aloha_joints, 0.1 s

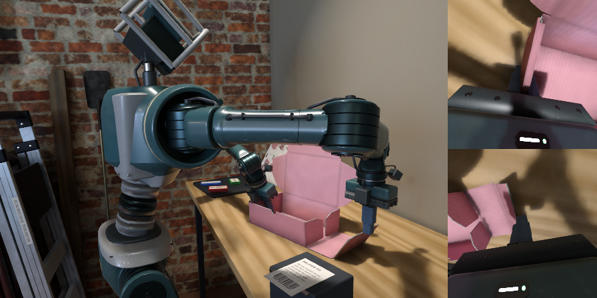R joints 91 59 -105 93 -89 75 -155, 476 -335 78, 0 2 -100, 15 -99 -2, 0. L joints 79 18 -107 107 -130 81 -71, 428 32 20, 40 7 -91, 17 -99 0, 9. Torso joints 447. Base. Camera -169 -824 404, 44 89 -14, 89 -45 -4
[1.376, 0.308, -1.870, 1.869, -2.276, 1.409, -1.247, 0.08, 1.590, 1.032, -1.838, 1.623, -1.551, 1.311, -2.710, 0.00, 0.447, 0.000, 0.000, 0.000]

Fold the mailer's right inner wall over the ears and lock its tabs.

[1.357, 0.295, -1.898, 1.859, -2.336, 1.408, -1.207, 0.01, 1.589, 1.036, -1.827, 1.618, -1.535, 1.319, -2.727, 0.00, 0.445, 0.000, 0.000, 0.000]
